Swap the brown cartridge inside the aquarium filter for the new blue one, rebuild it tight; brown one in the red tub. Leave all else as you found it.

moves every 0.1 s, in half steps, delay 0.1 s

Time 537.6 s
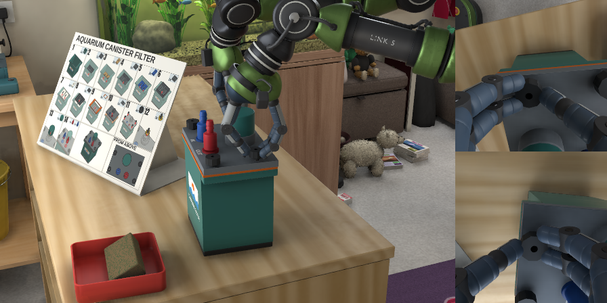C524 R500615555508599491541488410012t500485643i512514645m488515645e591556572 L510615512501600501400501496013t500516644i512486645m488486645e616568489

L506498499
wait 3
R495482498t500523489i500479490m500476488 L502500499500498500500t500484493i500515493m500516493
R495482498496494506500t500507498i500494498m500492498 L501500497500494500500t500495498i500505498m500505498
R496484500496482506500t500499500i500501500m500501500 L501500497502482499500t500501500i500499500m500499500
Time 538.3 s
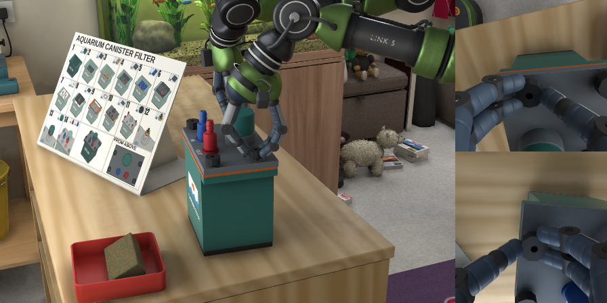C524 R500615555508599491541488410013t500485643i512514645m488516645e591556572 L510615512501600501400501496013t500516644i512486645m488486645e616568489

R496486500495466504500t500498500i500502500m500502500 L500502496504466498500t500502500i500498500m500498500
R497490499494444505500t500497500i500503500m500502500 L500502496507436497500t500503500i500497500m500497500
R497494499492426506500t500496500i500505500m500503500 L503502496511408495500t500504500i500495500m500496500
R499496498491412509500t500493501i500507500m500504500 L503502496511386495500t500507501i500492501m500493500
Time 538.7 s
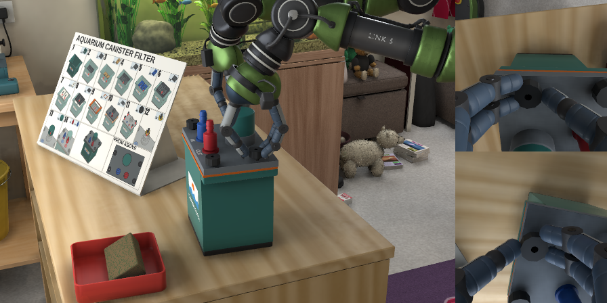C524 R500615555510599490558486420020t500482643i512517645m488520646e594558574 L509615512502600505403503474020t500519644i512483645m488481646e614567490

R499498498491408509500t500491502i500506501m500505501 L504502498510378493500i500491501m500493500
R502500499493406508500t500494502i500505501 L504502498507374492500i500494501
R504502498495406507500t500498501 L506502499505374491500i500498501m500498501
R504502498496406506500 L508500498504374494500t500501500
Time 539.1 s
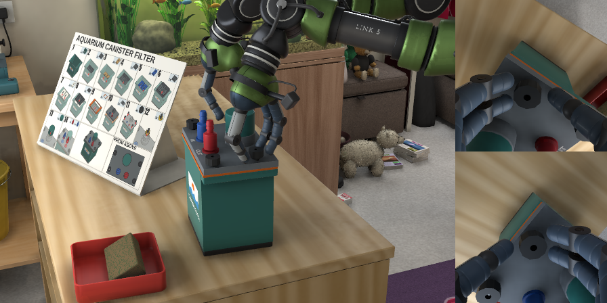C524 R500615555511599491590486459033t500474645i512524646m488524646e599562577 L510615511501599512440510421033t500525645i512475646m488475646e607563493

R504502498498412505500 L506496499501380497500
R502500499499436503500 L505496497499412498500
R502500499499464503500 L502492499498450501500
hold
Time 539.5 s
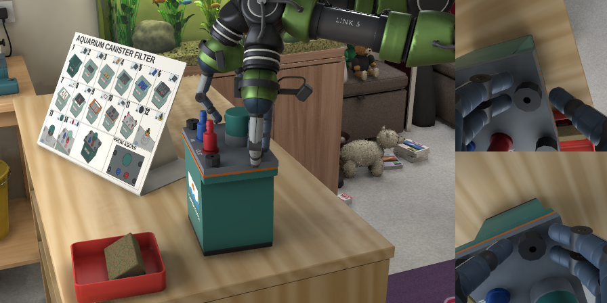C524 R500615555512599495599488499033t500474645i512525646m488524647e600563579 L511616511497599512492512401034t500526645i512475647m488475647e602560495

hold
hold
hold
hold
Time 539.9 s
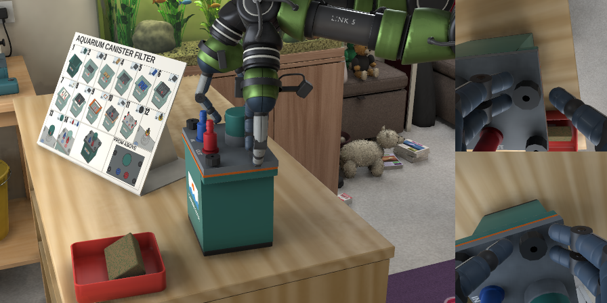C524 R499615555512599495599488505033t500474645i512525646m488524647e600563579 L510615511496599511500511401034t500526645i512475647m488475647e601559496

hold
L499494503
hold
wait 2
Rt500504500i500496500m500496500 Lt500497501i500505500m500505500
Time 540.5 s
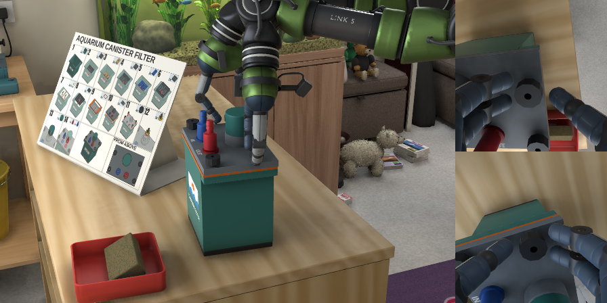C524 R499615555512599495599488505033t500474645i512525646m488524647e600563579 L510615511496599511500511401034t500526645i512475647m488475647e601559496

R504500498500502500500t500510500i500495500m500495500 L500498500501502502500t500490501i500506500m500506500
R504500498500506500500t500505500m500495500 L500498500501506502500t500495500
R504500498500512500500t500505500i500495500m500495500 L500498500501514502500t500494500i500506500m500506500
R504502500500524500500t500499500i500495500m500495500 L502498499501526502500t500498499i500502499m500501499
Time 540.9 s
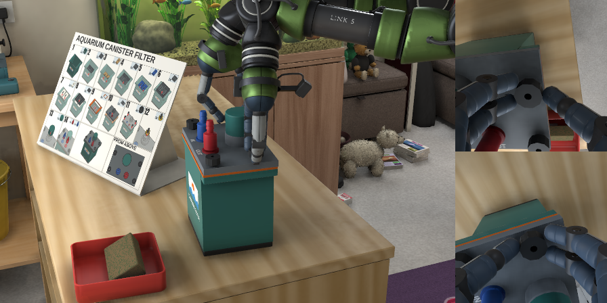C524 R499615555512599495599488502022t500480646i512520646m488519647e600563579 L510615512496599512497512401021t500519646i512481647m488481647e601559496

R504500500500540500500t500499500i500495500 L502500499500540500500t500490497i500507498m500506498
R507500501500570500500t500514494i500491496m500490496 L502500499500570500500t500483493i500513495m500512496
R505500502500596500500t500528486i500481492m500479491 L500500500500596500500t500485494i500511496m500511497
R505500502500616500500t500534480i500477488m500474487 L499500503500618500500t500484493i500512495m500511496
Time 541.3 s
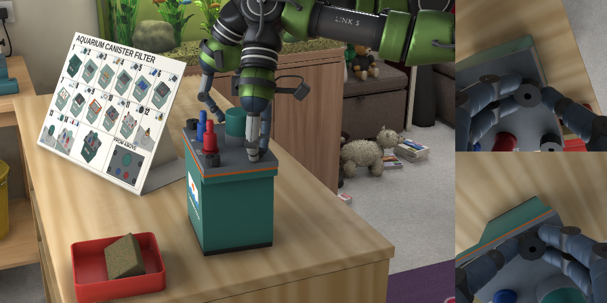C524 R500615555510599491595487471015t500483644i512514645m488517646e600563578 L510615511501599513466512407015t500516645i512483646m488484646e604561495

R505496502501626502500t500531483i500480490m500475488 L499500503501626502500t500483492i500513495m500512495
R504492500501630502500i500479490 L500500504501630502500
R504488498502632504500t500530483m500474487 L500500504503630501500t500481491i500515494m500513495
R501484497500630504500t500531483i500478490m500473487 L500500504501630502500t500479490i500517493m500515494
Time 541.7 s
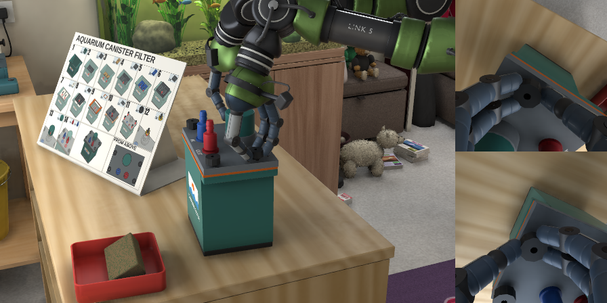C524 R500616555503599486554487417013t500484643i512513645m488516646e597560575 L509615512510599510414513450014t500515644i512483646m488484646e608564492

R498480496498624505500 L500500504501622502500
R496480497498590505500 L501498502501590502500
R496478497498552505500 L501498502501552502500
hold
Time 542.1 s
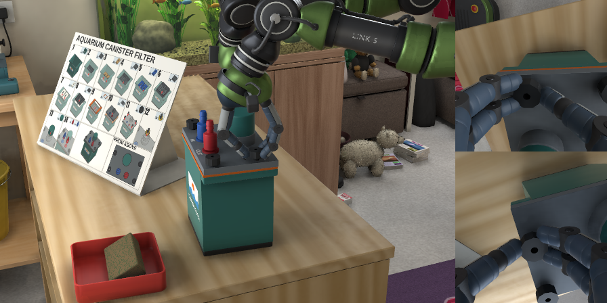C524 R501616555495599488503488401013t500485643i512514645m488516646e592556572 L509616512513599504401513503014t500515644i512483646m488484646e609565490

R494480496
Rt500529484i500478490m500474487
R494480496
Rt500528485i500479490m500474488
Rt500515494i500489496m500486495 L504498498500498500500t500490496i500509497m500508497
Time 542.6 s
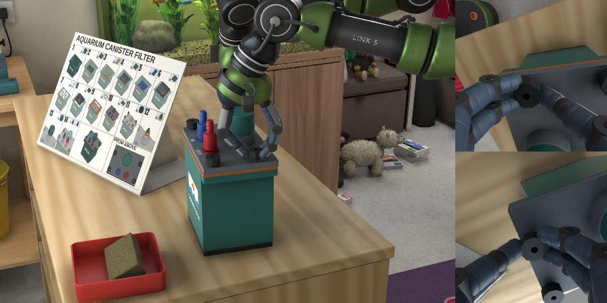C524 R501615555495599487500487401013t500485643i512514645m488516646e592556572 L509616512513599504401513506014t500515644i512483646m488484646e609565490

R495480498499498507500t500501500i500499500m500499500 L504498498500496500500t500501500i500501500m500501500
R495482498501488506500t500499500i500501500m500501500 L504498498500488500500t500502500i500499500m500499500
R495484498500476504500t500498500i500503500m500502500 L504498498500474500500t500502500i500497500m500498500
R495488498500450504500t500497499i500503499m500503499 L505500497498448501500t500503500i500496500m500497500
R497492499499418503500t500494500i500507500m500505499 L505500497498416501500t500507500i500493500m500494500
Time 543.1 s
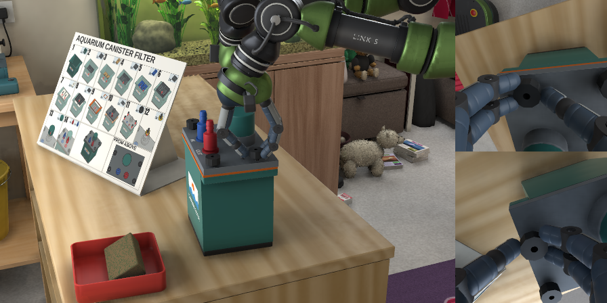C524 R501615555495599488505488401018t500482644i512516646m488519647e592556572 L509615512513599505401513501018t500517644i512481647m488482646e609565490

R497496499499390503500t500492501i500508501m500506500 L507500497498390501500t500508501m500493500
R500498500501374502500t500493501i500506501 L505500497498374501500i500497500m500495500
R501502502501368502500t500497501m500502501 L506500499498368501500m500498500
R503504501501366502500 L505500497498366501500
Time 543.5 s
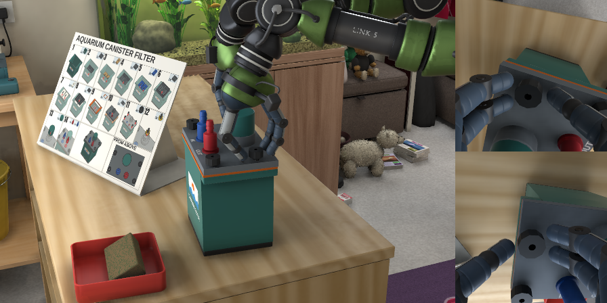C524 R500615555503599487560487421033t500474645i512524646m488525646e598561575 L510615512508599511418513444033t500525645i512475647m488475646e608564492

R502506499500366500500 L508500498496366502500t500501500
R501504497501366502500 L506498499496366502500
R499500498501388502500 L505496497496388502500
R500500500500428504500 L501494497497426504500
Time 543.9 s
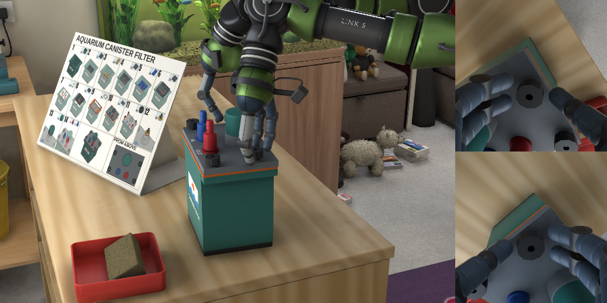C524 R500615555512599493598487482033t500474645i512524646m488525647e600562578 L510616512499599513477512403034t500526645i512475647m488475646e603560495

R500498500499464503500
hold
R504500500 L499492503501498502500
hold
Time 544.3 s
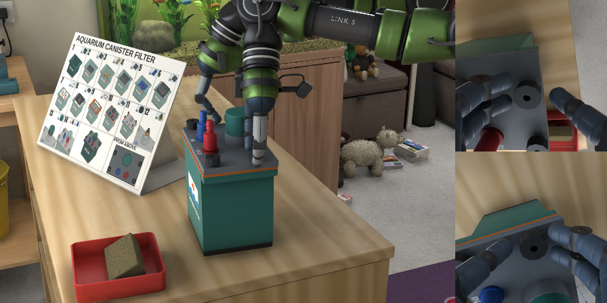C524 R499615555512599495599488505033t500474645i512524646m488525647e600563579 L510615511495599511500511401034t500526645i512475647m488475646e601559496

hold
L500494500
hold
Rt500507501i500493501m500494500 Lt500492500i500505500m500508500
R504500498500502500500t500510501i500491501 L503496501501502502500t500490500m500510500
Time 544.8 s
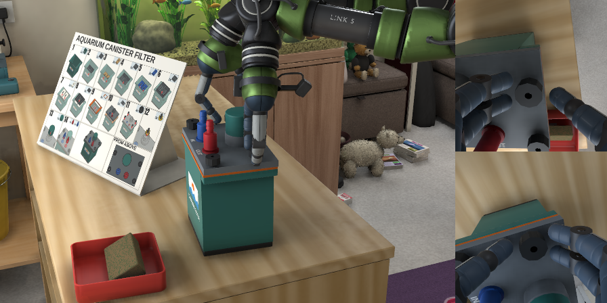C524 R499615555512599495599488505031t500475645i512524646m488524647e600563579 L510615511496599511500511401032t500525645i512476647m488476647e601559496

R504500498500506500500t500505500i500496500 L503496501501504502500t500495500i500505500m500505500
R504500498500510500500t500505500i500495500m500494500 L501496502501510502500t500496500i500505500m500505500
R504500500500518500500t500504498i500497499m500497499 L500498500501518502500t500499500i500505500m500501500
R504500500500530500500t500513495i500490497m500491497 L500500500500532500500i500501500
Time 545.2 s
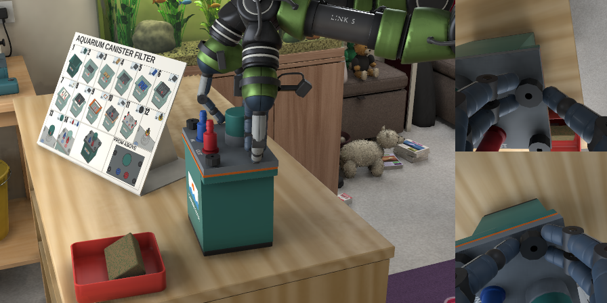C524 R499615555512599494599488501019t500482646i512517647m488518647e600563579 L510615512496599512496512401019t500519646i512482647m488483647e601559496

R505500502500554500500t500520490i500485493m500485493 L500502500500554500500t500489496i500507497m500508497
R506500504500584500500t500521490i500484493m500484493 L500502500500584500500t500481491i500513494m500515494
R506498504500608500500i500485494m500486495 L500500500501608502500t500479490i500515494m500516494
R508496503501622502500t500522490i500483494m500484494 L501500502501622502500m500514495
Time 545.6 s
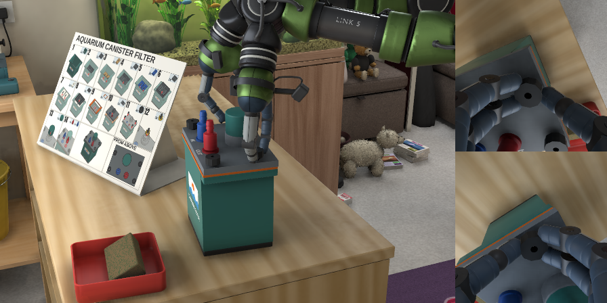C524 R499616555511599491595487471014t500484644i512515646m488516646e600563578 L510615512501599513467512407015t500516644i512483646m488485646e603561495

R507492501501628502500t500523488i500482492m500483493 L501500502501628502500i500515494m500515494
R504490500502630504500 L501500502501630502500t500479491i500517494m500516494
R504486498500632504500t500523489i500483493m500484494 L501500502501630502500t500477489i500519493m500518493
R501482497500632504500 L502498504501630502500t500476488i500520492m500519492
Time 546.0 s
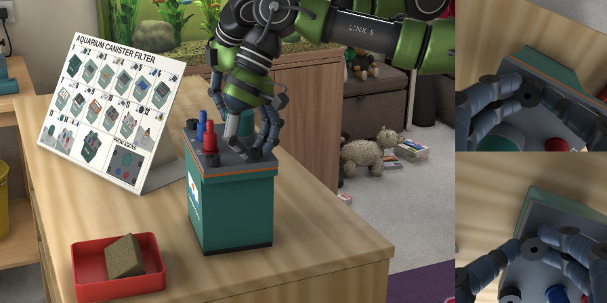C524 R500616555501599486547487413013t500484644i512514646m488515646e597560574 L509615512510599510410513458014t500515644i512483646m488485646e609564491

R499478498498610505500 L501498502501608502500
R496478497500572504500 L501498502501570502500t500478489i500518492m500518492
L502498499501534502500t500478490m500517493
L502498499
